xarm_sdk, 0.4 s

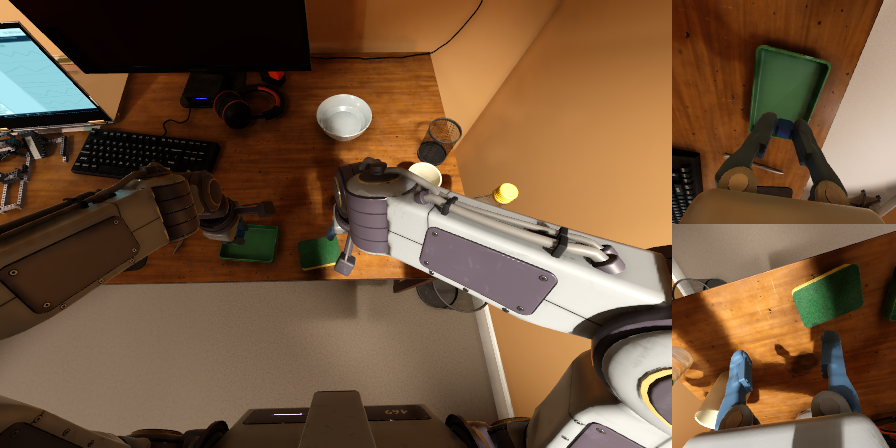R 365 -39 875, 0 0 -100, 0 100 0, 72. L 385 202 832, 0 0 -100, -99 13 0, 15. Base. Camera 216 -2 1312, 36 -1 -93, -2 -100 0
right.set_servo_cartesian([365.2, -38.7, 874.6, 180.0, 0.0, -180.0])
right.set_gripper_position(850)
left.set_servo_cartesian([384.7, 201.8, 832.1, -179.9, 0.0, -97.7])
left.set_gripper_position(175)
base.move(0.0, 0.0, 0.0)

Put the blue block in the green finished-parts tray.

right.set_servo_cartesian([365.8, -37.5, 874.7, 180.0, 0.0, -180.0])
left.set_servo_cartesian([385.3, 203.0, 832.5, -179.9, 0.0, -97.7])
left.set_gripper_position(131)
base.move(0.3, 1.3, 0.0)
